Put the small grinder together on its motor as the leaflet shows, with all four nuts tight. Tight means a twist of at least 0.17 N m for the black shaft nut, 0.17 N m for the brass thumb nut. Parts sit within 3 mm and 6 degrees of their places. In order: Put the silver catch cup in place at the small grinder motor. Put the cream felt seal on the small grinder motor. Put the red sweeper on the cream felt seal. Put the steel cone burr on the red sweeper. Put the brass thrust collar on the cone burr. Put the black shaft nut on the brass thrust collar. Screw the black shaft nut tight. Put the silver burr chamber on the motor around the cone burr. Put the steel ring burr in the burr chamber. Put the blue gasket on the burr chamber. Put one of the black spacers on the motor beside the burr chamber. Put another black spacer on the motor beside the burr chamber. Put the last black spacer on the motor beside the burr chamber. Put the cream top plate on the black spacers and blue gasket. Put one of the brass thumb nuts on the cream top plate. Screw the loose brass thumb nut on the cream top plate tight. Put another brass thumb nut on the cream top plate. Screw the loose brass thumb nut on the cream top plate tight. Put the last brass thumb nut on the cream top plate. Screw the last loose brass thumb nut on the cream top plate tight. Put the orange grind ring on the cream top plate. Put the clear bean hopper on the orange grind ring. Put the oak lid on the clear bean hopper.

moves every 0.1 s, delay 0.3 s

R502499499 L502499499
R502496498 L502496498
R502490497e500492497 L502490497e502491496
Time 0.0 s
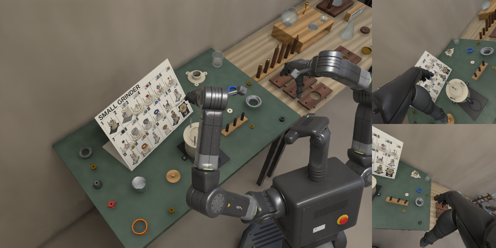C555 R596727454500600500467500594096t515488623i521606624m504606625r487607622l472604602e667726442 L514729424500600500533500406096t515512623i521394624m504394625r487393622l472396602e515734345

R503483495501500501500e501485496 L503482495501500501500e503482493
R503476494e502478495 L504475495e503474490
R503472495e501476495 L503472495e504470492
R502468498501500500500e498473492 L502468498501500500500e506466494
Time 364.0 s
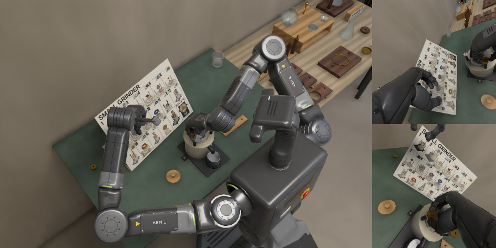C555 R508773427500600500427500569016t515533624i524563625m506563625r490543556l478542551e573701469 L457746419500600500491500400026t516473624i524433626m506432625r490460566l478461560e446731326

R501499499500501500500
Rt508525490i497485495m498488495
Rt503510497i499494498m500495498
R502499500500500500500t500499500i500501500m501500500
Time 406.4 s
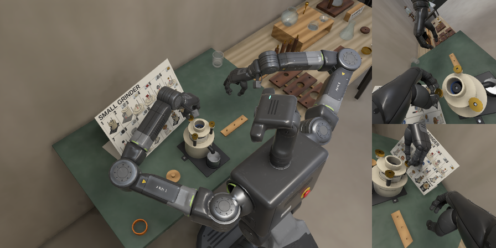C555 R551768479500600500406500533026t515526624i524567625m506567625r490540566l478539560e652728479 L503770450499600499445499416012t512466624i524440625m506440625r490460566l479461560e450739366

L500498499501440500500
L499498498500437500500
L500499498500434500500e535469546
L500499498499433501500e546448542
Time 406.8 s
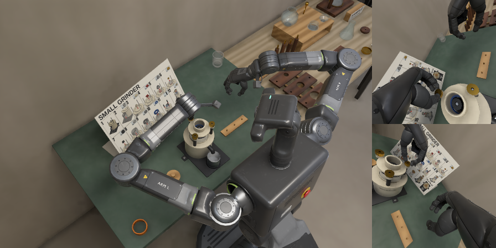C555 R551768479500600500406500534026t515526624i524567625m506567625r490540566l478539560e652727479 L503770450500600499504499400012t514466624i524440625m506440625r490460566l479461560e452731369

L499500498500459502500e534448520
L499504498500506501500t501500500e504475491
L499506498499546500500e474509469
L499506498499564499500m500499501e462523456
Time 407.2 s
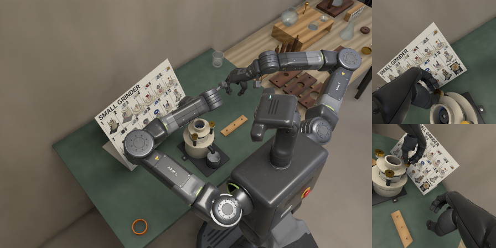C555 R551768479500600500406500533026t515526624i524567625m506567625r490540566l478540560e652727479 L503770450501600500584499445012t514466624i524440625m506440625r490460566l479461560e464719384

L500505498499564500500m500497502
L500504499500560500500t498501500
L501505499500556500500t497502500m501495502
L500504499500553499500t497502500m501494503
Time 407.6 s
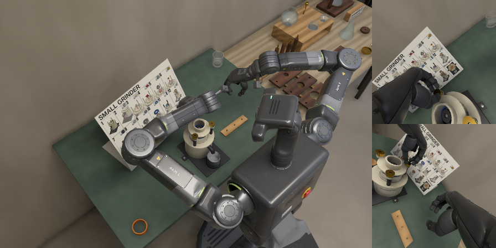C555 R551768479500600500406500533026t515526624i524567625m506567625r490540566l478540560e652728479 L503770450500600500560500420010t517466624i524440625m506443624r490460566l479461560e460716376

L500504499500551499500
L499504499500550499500t497502501m501494504
L500504499500550499500m501493504e499540512
L500504500500551499500m501492504e505550524
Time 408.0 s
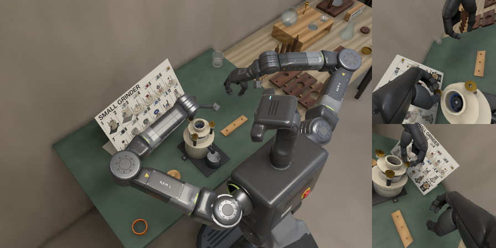C555 R551768479500600500406500534026t515526624i524567625m506567625r490540566l478539560e652728479 L504770450499600500488500401010t516466624i524440625m506442623r490460566l479461560e451725364

L500505499500556499500e512543534
L499505499500561500500m500491504
L500505499500549499500m500490504
L501505500499527499500
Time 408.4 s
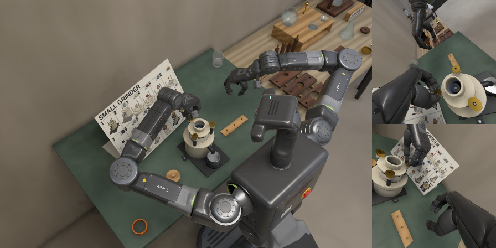C555 R551768479500600500406500534026t515526624i524567625m506567625r490540566l478539560e652728479 L504770450499600500429499429011t514467625i524440625m507443624r490460566l479461560e451738368

Lm500489505
Lt499501500
Lm500488505
L500503500500493500500m500487505
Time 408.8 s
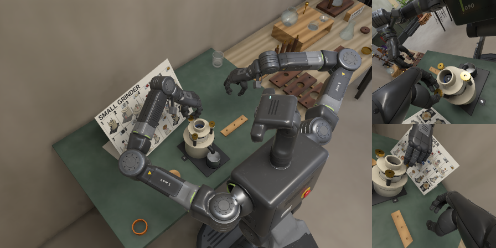C555 R551768479500600500406500533026t515526624i524567625m506567625r490540566l478539560e652728479 L504770450500600500402500482011t514467625i524440625m506442624r490460566l479461560e456744379

L500500500500471500500
L500497500500450500500m500487505e483490467
L499496499500442499500m500502499
L499497498501444499500t501500500m500508497
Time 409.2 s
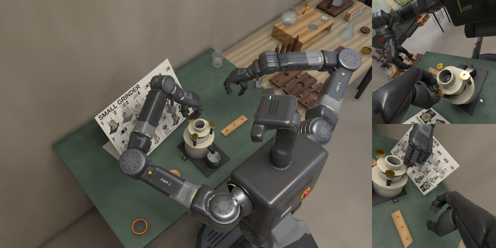C555 R551768479500600500406500533026t515526624i524567625m506567625r490540566l478539560e652728479 L504770450500600500401500483011t514467624i524440625m506442624r490460566l479461560e456744379

L500498498501446499500m500509497
L500498499501447499500t502499500
L500499500501447499500t501499500
L500499500500444500500
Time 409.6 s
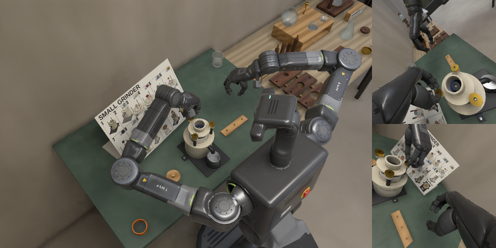C555 R551768479500600500406500534026t515526624i524567625m506567625r490540566l478539560e652728479 L503770450499600499436499423016t513468625i524440625m506435627r490460566l479461560e450739367

L500499499500443500500
L499498499500439500500
L499499499500436500500
L500499499500433501500e538462546
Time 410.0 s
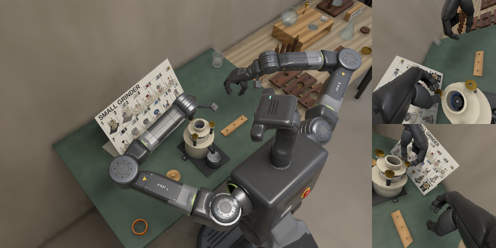C555 R551768479500600500406500533026t515526624i524567625m506567625r490540566l478539560e652728479 L503770450500600499503499400012t515467624i524440625m506439626r490460566l479461560e451732367

L501500498499439501500e545445536
L499501498500478502500e525455509
L499505498499525501500
L499505497499556500500
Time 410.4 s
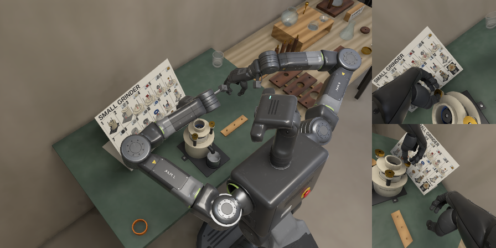C555 R551768479500600500406500533026t515526624i524567625m506567625r490540566l478540560e652727479 L503770450502600500576499435012t515467624i524440625m506439626r490460566l479461560e461723382

L499504497499564499500
L499504498500562500500
L500504499500558500500t497501500m500501499
L500504499500555500500
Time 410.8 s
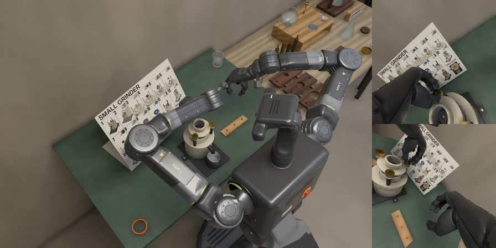C555 R551768479500600500406500533026t515526624i524567625m506567625r490540566l478540560e652727479 L504771450500600500569500428012t516466624i524440625m506439626r490460566l479461560e462714379

L499504499500552499500t496501500
L499503499501551499500e492523491
L499503500501551499500m501501500e496531503
L499503500501551499500e501546517
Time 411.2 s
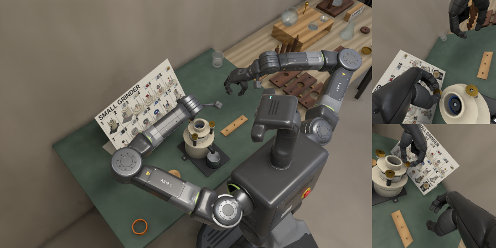C555 R551768479500600500406500533026t515526624i524567625m506567625r490540566l478539560e652728479 L504771450499600499508499400012t517466624i524440625m506439625r490460566l479461560e452723366

L499504500500552499500t496501500e507551528
L499504500500557499500
L499503500500552499500m499500500
L500499500500513499500
